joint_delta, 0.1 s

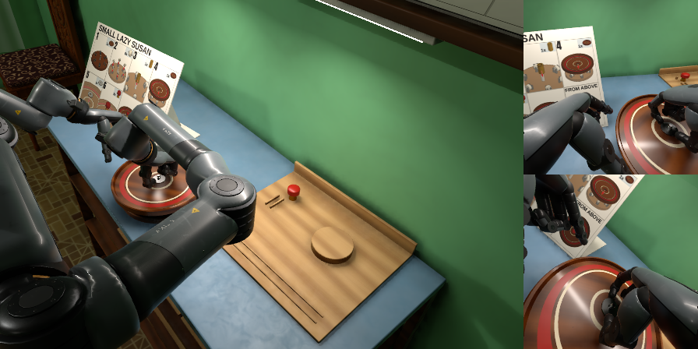R joints 87 6 -76 82 -128 75 -101, 413 258 58, -6 4 -100, 94 34 -5, 16, tips 17 24 108, 26 67 109, 6 45 64, -14 43 57. L joints 56 140 -106 140 12 5 116, 380 386 98, 14 -48 -86, -94 -35 4, 69, tips 17 13 122, 29 -101 125, 6 -44 75, -13 -40 66. Torso joints 629. Base. Camera 126 -526 776, 47 59 -65, 80 -60 4

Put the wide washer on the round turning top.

R499500499499500500500485t501502499i500497499m500500500r500500500 L500499501500500500500499t500500500i500496498m500501500r500499499 B500500500
